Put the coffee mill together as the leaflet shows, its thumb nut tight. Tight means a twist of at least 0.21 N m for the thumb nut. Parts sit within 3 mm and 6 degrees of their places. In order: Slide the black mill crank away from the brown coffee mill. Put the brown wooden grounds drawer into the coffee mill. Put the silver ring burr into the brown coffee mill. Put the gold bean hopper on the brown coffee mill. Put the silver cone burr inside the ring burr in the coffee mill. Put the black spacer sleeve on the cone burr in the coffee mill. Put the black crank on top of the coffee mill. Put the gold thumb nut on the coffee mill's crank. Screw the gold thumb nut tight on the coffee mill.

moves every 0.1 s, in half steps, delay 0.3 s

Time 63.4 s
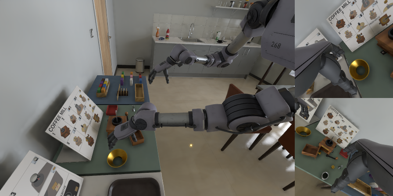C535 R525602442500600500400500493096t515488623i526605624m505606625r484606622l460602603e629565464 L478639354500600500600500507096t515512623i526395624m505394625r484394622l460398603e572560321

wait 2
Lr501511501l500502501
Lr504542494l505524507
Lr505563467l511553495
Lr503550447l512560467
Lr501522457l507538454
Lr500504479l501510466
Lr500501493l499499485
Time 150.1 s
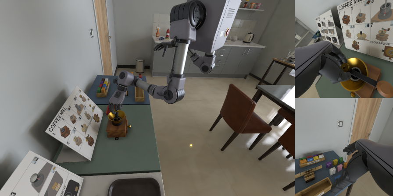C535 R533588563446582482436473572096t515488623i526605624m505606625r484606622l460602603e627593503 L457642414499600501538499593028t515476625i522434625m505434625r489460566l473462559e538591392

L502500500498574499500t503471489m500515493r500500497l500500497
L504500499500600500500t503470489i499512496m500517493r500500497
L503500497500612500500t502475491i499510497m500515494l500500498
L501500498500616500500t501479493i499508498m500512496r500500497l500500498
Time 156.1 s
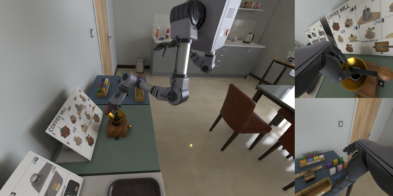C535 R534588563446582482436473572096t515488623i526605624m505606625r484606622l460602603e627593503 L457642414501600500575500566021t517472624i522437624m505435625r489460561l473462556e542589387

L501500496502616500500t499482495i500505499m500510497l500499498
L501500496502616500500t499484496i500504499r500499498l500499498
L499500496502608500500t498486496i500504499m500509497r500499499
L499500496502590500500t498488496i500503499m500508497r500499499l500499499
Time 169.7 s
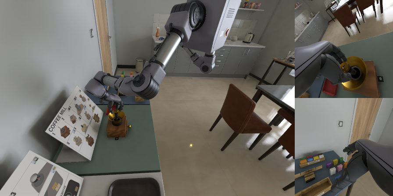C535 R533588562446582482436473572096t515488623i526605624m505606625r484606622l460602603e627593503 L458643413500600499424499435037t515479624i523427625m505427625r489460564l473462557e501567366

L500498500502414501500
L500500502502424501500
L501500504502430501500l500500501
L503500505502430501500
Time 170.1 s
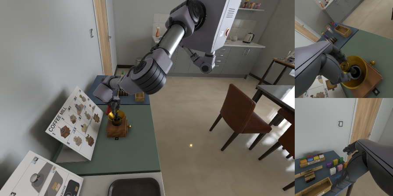C535 R533588562446582482436473572096t515488623i526605624m505606625r484606622l460602603e627593503 L458643413500600498492498400037t515479624i523428626m505427625r489460566l473462559e503549349

L501498504502434501500
L500498502500430502500
L500500502500424502500
L501502504501414504500
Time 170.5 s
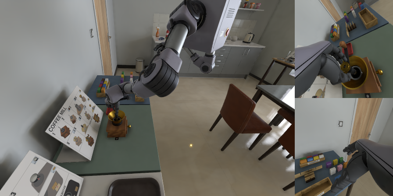C535 R533588562446582482436473572096t515488623i526605624m505606625r484606622l460602603e627593503 L458643413501600499543499410037t515479624i523428626m505427626r489460566l473462560e512548344

L499502502499404502500
L498500500499398502500
L496498501499392502500
L499500502499392502500i500501500m500501500
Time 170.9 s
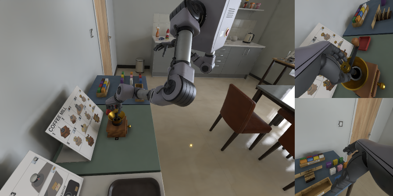C535 R534588562446582482436473572096t515488623i526605624m505606625r484606622l460602603e627593503 L458643414501600500586499450037t515479624i523428626m505427626r489460566l473462560e530560348

L496500501499390502500t500497501i500505500m500505500
L498500500498390500500t500493501i499508500m500508500
L498500500498390499500t500490500i499510500m500510500
L498500500498392499500t500495500i499506500m500506500
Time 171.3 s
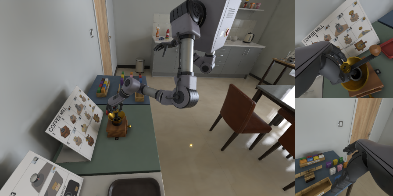C535 R534588562446582482436473572096t515488623i526605624m505606625r484606622l460602603e627593503 L457643414500600501596499527036t515479624i523428626m505428626r489460566l473462560e544579366

L496498501496396501500t501500499i500502499m500506499
L498498500498402499500t503487497i500506498m500505498r500500499l500500499
L500498500498432499500t505471490i499513495m500511494r500500497l500500497
L500498500498472499500t506459482i498520492m500519490
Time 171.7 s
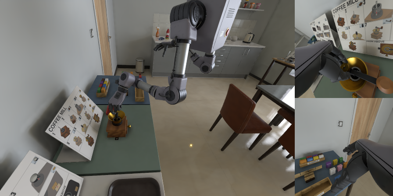C535 R534588562446582482436473572096t515488623i526605624m505606625r484606622l460602603e627593503 L457643413500600501548499588025t513475625i522436626m505436626r489460566l473462560e540590389

L500498500498514499500t506458481i498520492m500520489r500500497
L500498500500556498500t504467487i499516494m500517492r500500497l500500498
L502498500500584500500l500500498
L502498500500600500500t504464485i499517494m500519491r500500497l500500498
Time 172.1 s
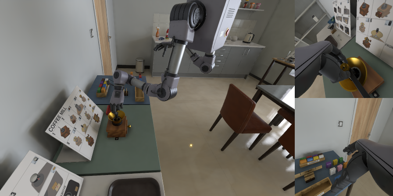C535 R533588563446582482436473572096t515488623i526605624m505606625r484606622l460602603e627593503 L456643414500600500511500599020t515472624i522438625m505436626r489460563l473462557e531592398

L504498499500606500500t504460482i498519493m500521490r500499497l500500498
L503498497500606502500l500499498
L503498497500606502500m500521489r500499498l500499498
L503498495500608500500r500499498l500499498
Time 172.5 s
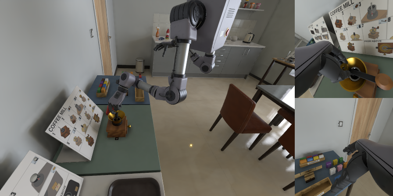C535 R534588563446582482436473572096t515488623i526605624m505606625r484606622l460602603e627593503 L457643414501600500568499573020t515472624i522439625m505436626r489460560l473462555e541590389

L503498493500606500500
L503498493500604500500t503461483i499517493m500520490r500499499l500499498
L502498491500604500500
L500498492500602500500t502463483m500519490r500499499
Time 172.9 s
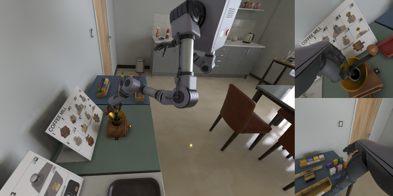C535 R534588563446582482436473572096t515488623i526605624m505606625r484606622l460602603e627593503 L457643415500600500600500502020t516472624i522439625m505437625r488458557l473461552e544579367

L498498490500596500500t502464484
L498498490500580500500
L496498491500570500500
L494500491500570500500
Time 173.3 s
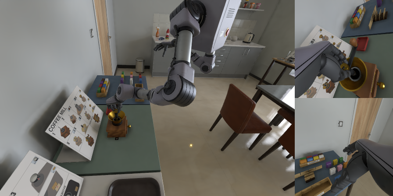C535 R534588563446582482436473572096t515488623i526605624m505606625r484606622l460602603e627593503 L458643415500600500573500432020t516472624i522439625m505436626r488457556l472460551e531561348

L494500491498570500500
L494498493498570500500t500464484i499519493m500521490
L492498494500572498500
L492498494500580498500
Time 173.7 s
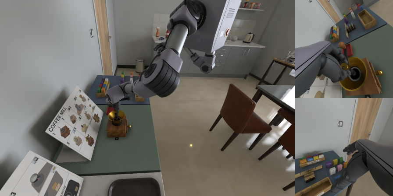C535 R534588563446582482436473572096t515488623i526605624m505606625r484606622l460602603e627593503 L459643414500600500529500404020t517471624i522438625m505436625r488457556l472460551e513548344

L493498496500574500500
L493498497500544500500
hold
Lt498465484m500522489
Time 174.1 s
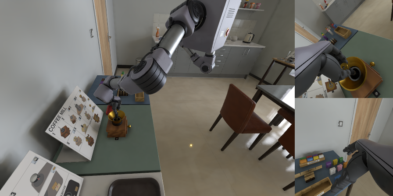C535 R534588563446582482436473572096t515488623i526605624m505606625r484606622l460602603e627593503 L459643413500600500475500403019t517471624i522438626m505435626r488457556l472460551e503548349

hold
L494498499500508502500
L492498500500524502500t497466485
L492498500500540502500
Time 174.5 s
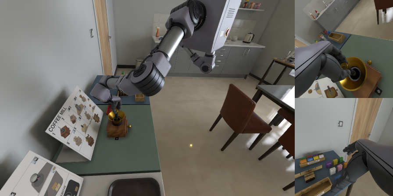C535 R534588562446582482436473572096t515488623i526605624m505606625r484606622l460602603e627593503 L459643413501600500464500407019t517471624i522438626m505435626r488457556l472460551e503553352

L492498500499550502500
L492498500498552500500
L492498500500550500500
L492498500500542502500t495466485
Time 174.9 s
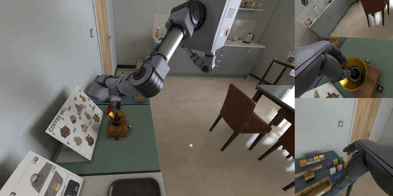C535 R534588562446582482436473572096t515488623i526605624m505606625r484606622l460602603e627593503 L458643413500600500446501416019t517471624i522438626m505435626r488457556l472460551e502556355

hold
Lt494465484i499519492
hold
L489496507500504502500
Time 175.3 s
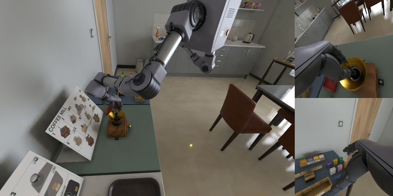C535 R534588562446582482436473572096t515488623i526605624m505606625r484606622l460602603e627593503 L458643413501600500423501436019t518471624i522438625m505435626r488457556l472460551e501564363

Lt496465484m500524488
hold
L489498507t497478492i499510496m500515493
Lt499496499i500502499m500503499
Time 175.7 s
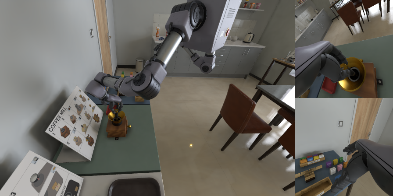C535 R534588562446582482436473572096t515488623i526605624m505606625r484606622l460602603e627593503 L459643412501600500423501437018t516470624i522440625m505435626r488457556l472460551e502565363

L489500507t500501500i500499500m500499500
L491500506
Lt498501500i500501500
Lt499501500i500501500m500501500
L495496503t499503499i500499499m500497499
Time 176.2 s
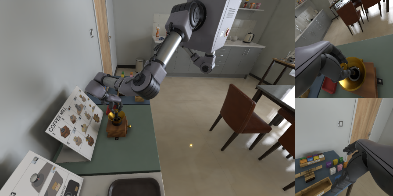C535 R534588562446582482436473572096t515488623i526605624m505606625r484606622l460602603e627593503 L458643412501600500422500437022t517471624i522437625m505432626r488457556l472460551e501565364

L497486503t499507500i501493499m500494499r500502504l500501503
L503470503t499508500i501490499m500492499r500503506l500501504
L517448502t499505501i501490500m500496500r500502508l500501504
L531432501i500496500m500501500l500501505
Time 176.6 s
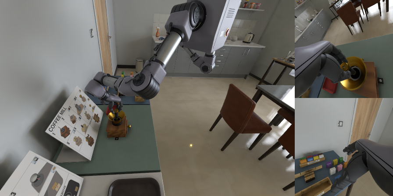C535 R534588562446582482436473572096t515488623i526605624m505606625r484606622l460602603e627593503 L458642413500600500422500437027t516474624i522434625m505430626r488457556l472460551e501565364

L537426500i500501500m500502500r500500504l500501504
L540432503t500499500l500501504
L536450504
L523474503r500500501
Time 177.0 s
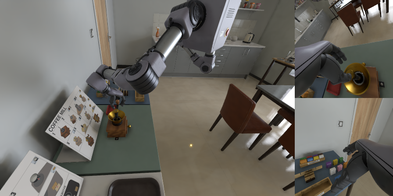C535 R534588562446582482436473572096t515488623i526605624m505606625r484606622l460602603e627593503 L462631413499600500422499437041t515480625i523425625m505426625r489460564l473462557e498553355

L511488502
hold
hold
hold
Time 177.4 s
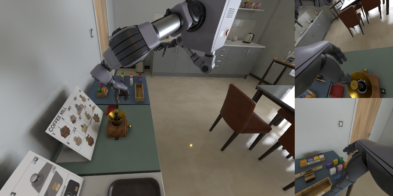C535 R533588562446582482436473572096t515488623i526605624m505606625r484606622l460602603e627593503 L468622414500600500422499437039t515480625i523427625m505426625r489460566l473462559e487527350

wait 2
L502500500
hold
L500500500
hold
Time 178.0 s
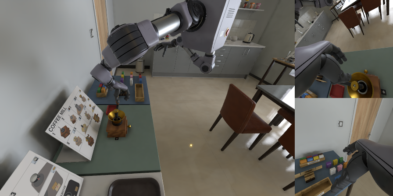C535 R534588562446582482436473572096t515488623i526605624m505606625r484606622l460602603e627593503 L468621414500600500422500437038t515480624i523427625m505426625r489460566l473462560e487525350

hold
hold
hold
hold
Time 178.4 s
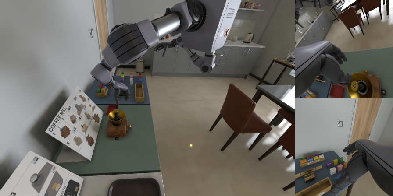C535 R534588562446582482436473572096t515488623i526605624m505606625r484606622l460602603e627593503 L469621414500600500422500437038t515480624i523427625m505426625r489460566l473462560e486525350

hold
hold
hold
hold
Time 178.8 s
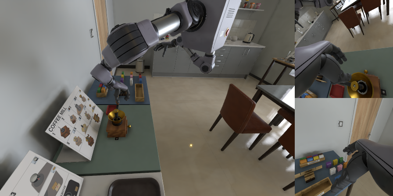C535 R533588562446582482436473572096t515488623i526605624m505606625r484606622l460602603e627593503 L469621414500600500422500437038t515480624i523427625m505426625r489460566l473462560e486525350

hold
hold
hold
hold
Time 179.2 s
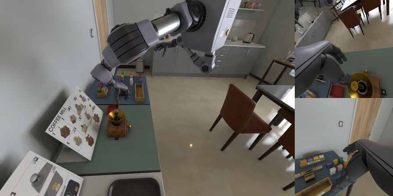C535 R533588562446582482436473572096t515488623i526605624m505606625r484606622l460602603e627593503 L469621414500600500422500437038t515480624i523427625m505426625r489460566l473462560e486525350

done
